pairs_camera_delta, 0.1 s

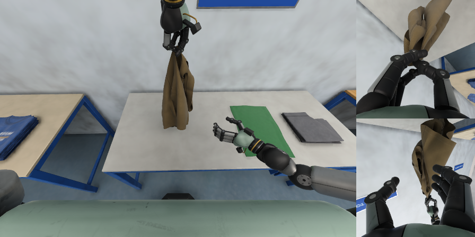R 215 27 573, -59 -51 63, -80 48 -36, 72, tips 0 -46 145, 23 44 147, 0 44 147, -23 44 147. L -9 -268 457, 2 31 95, -75 64 -19, 0, tips 0 2 139, 23 14 139, 0 -10 150, -23 14 139. Base. Head 0 52. Camera 1579, 0 -61 -79

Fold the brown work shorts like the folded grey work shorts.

R: position x=+0 y=+0 z=+0 grip=+1 thumb thumb_x=+0 thumb_y=+0 thumb_z=+0 index index_x=+0 index_y=+0 index_z=+0 middle middle_x=+0 middle_y=+0 middle_z=+0 ring ring_x=+0 ring_y=+0 ring_z=+0 | L: position x=+0 y=+0 z=-1 grip=+1 thumb thumb_x=+0 thumb_y=-14 thumb_z=-9 index index_x=+0 index_y=+0 index_z=+0 middle middle_x=+0 middle_y=+26 middle_z=-13 ring ring_x=+0 ring_y=+0 ring_z=+0 | base forward=+0 left=+0 turn_left=+0.0 | head pan=+0.1 tilt=-0.1
